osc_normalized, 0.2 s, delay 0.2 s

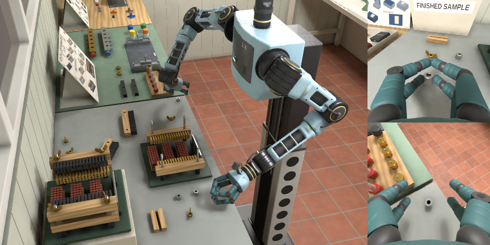R 253 -451 68, -36 -61 -71, -86 50 0, 72, tips 19 -44 131, 19 44 131, -19 44 131, -19 -44 131. L 290 281 54, 91 24 -34, 26 -97 0, 0, tips 19 10 127, 19 -3 126, -19 -15 130, -19 15 130. Base. Camera 632 1227 1115, -19 -78 -59, -97 24 -1

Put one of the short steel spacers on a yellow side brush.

[0.001, -0.002, -0.001, 0.000, 0.000, 0.000, -0.28, 0.000, 0.000, 0.000, 0.000, 0.000, 0.000, 0.000, 0.000, 0.000, 0.000, 0.000, 0.000, 0.003, 0.000, -0.022, 0.000, 0.000, 0.000, 1.00, 0.000, 0.000, 0.000, 0.000, 0.000, 0.000, 0.000, 0.000, 0.000, 0.000, 0.000, 0.000, 0.000, 0.000, 0.000]
